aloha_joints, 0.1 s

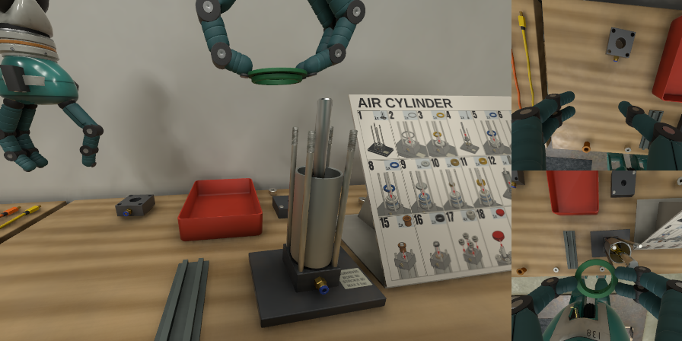R joints 121 51 -87 101 -62 86 -19, 405 -66 271, 0 0 -100, 1 -100 0, 46, tips 0 -33 131, 12 30 131, -12 31 131. L joints 97 56 -84 71 -78 87 -55, 562 258 162, 0 1 -100, 2 -100 -1, 61, tips 0 40 145, 12 -39 147, -12 -38 146. Torso joints 487. Base. Head -9 17. Camera 200 -14 240, 94 -14 -30, -15 -99 0
[1.690, 0.986, -1.457, 1.239, -1.363, 1.517, -0.959, 0.48, 0.000, 0.040, 0.145, 0.012, -0.039, 0.147, -0.012, -0.038, 0.146, 2.104, 0.897, -1.524, 1.756, -1.079, 1.493, -0.331, 0.37, 0.000, -0.033, 0.131, 0.012, 0.030, 0.131, -0.012, 0.031, 0.131, 0.487, 0.000, 0.000, 0.000, -0.151, 0.300]

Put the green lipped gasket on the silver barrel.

[1.690, 0.986, -1.458, 1.239, -1.363, 1.517, -0.959, 0.49, 0.000, 0.040, 0.145, 0.012, -0.039, 0.147, -0.012, -0.039, 0.146, 2.085, 0.991, -1.529, 1.778, -1.088, 1.520, -0.401, 0.25, 0.000, -0.030, 0.129, 0.012, 0.027, 0.130, -0.012, 0.027, 0.130, 0.487, 0.000, 0.000, 0.000, -0.153, 0.300]
